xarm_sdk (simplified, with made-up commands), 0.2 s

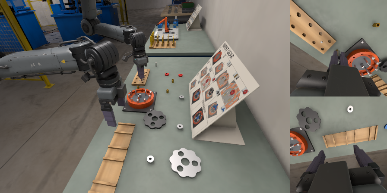R 270 -255 157, 0 0 -100, 0 -100 0, 94. L 272 139 89, 0 0 -100, 55 -83 0, 11. Base. Camera 465 -614 506, -19 78 -59, 98 18 -7
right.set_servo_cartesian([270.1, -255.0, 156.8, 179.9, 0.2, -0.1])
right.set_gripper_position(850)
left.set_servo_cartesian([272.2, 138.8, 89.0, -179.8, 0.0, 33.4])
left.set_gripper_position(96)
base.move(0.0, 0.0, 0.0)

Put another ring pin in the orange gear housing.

right.set_servo_cartesian([270.2, -255.2, 156.9, 180.0, 0.2, -0.1])
left.set_servo_cartesian([281.3, 95.3, 89.3, -180.0, 0.1, 33.3])
left.set_gripper_position(0)
